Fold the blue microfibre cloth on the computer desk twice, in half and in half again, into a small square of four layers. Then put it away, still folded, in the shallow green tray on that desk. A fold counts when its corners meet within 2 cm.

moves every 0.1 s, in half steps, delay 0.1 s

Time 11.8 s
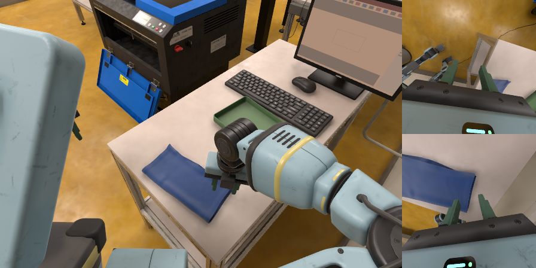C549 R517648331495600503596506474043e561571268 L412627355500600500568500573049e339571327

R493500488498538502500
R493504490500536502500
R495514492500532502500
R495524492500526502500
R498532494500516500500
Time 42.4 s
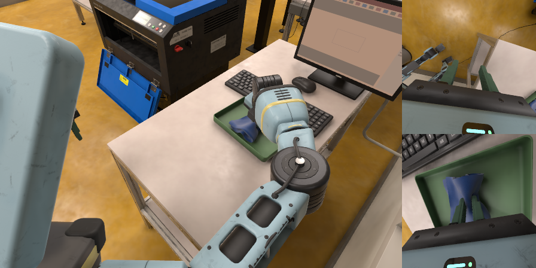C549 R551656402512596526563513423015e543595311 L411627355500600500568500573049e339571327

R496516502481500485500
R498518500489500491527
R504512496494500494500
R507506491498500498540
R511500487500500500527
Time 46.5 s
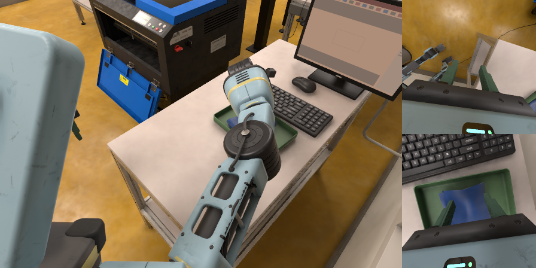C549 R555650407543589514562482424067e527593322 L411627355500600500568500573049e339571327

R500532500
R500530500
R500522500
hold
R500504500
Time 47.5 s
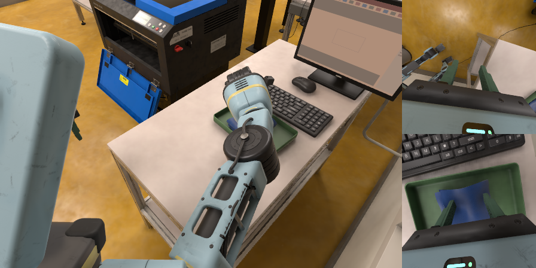C549 R554657408541590516563485424066e527596323 L411627355500600500568500573049e339571327

R494504506504500504514
R492504507504500504500
R494502506504500504508
R494502506504500502500
R496502504502500502506
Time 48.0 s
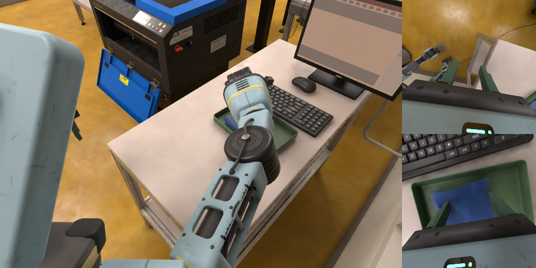C549 R553658409539590519563490423088e527597322 L411627355500600500568500573049e339571327

hold
R500502502
hold
hold
hold
R498482494
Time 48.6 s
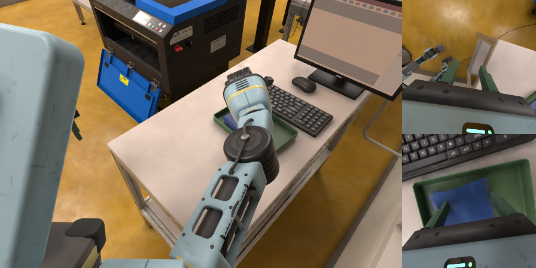C549 R553658410538590520563490423094e527597323 L411627355500600500568500573049e339571327

R493462488
R488446477500500502500
R481438463498500506500
R474440448497502510500
R465446434497502510500
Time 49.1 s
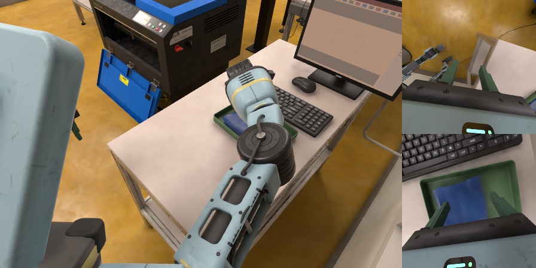C549 R549646404536591519563492423094e536587315 L411627355500600500568500573049e339571327

R458456421497500512500
R453464411495500512500
R451472407495500514500
R449476406495502514500e548496438
R449478404495502514500e544506441
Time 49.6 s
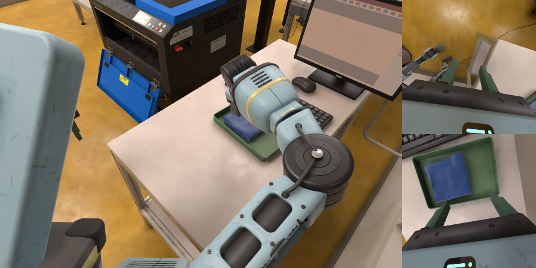C549 R538636382525595517564497423094e551581298 L411627355500600500568500573049e339571327

R449480406495500512500
R458482419495500510500
R467486440497500508500
R482494467
hold
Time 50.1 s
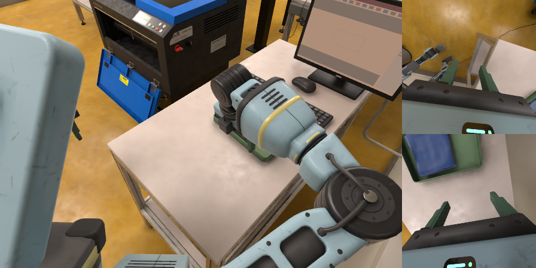C549 R527631361517598514564500423094e558581287 L411627355500600500568500573049e339571327

hold
hold
hold
hold
hold
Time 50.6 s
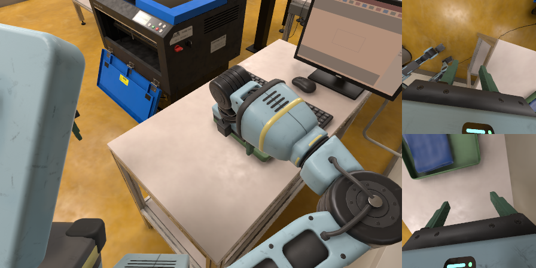C549 R526631361516598514563500423094e558581287 L411627355500600500568500573049e339571327

hold
hold
hold
hold
hold
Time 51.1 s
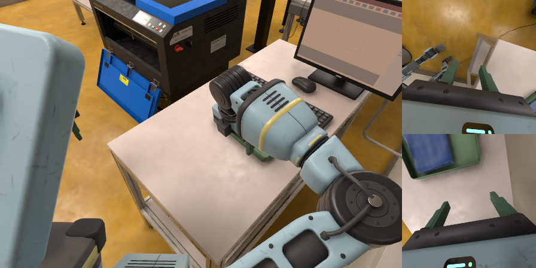C549 R526631361516598514563500423094e558581287 L411627355500600500568500573049e339571327

done
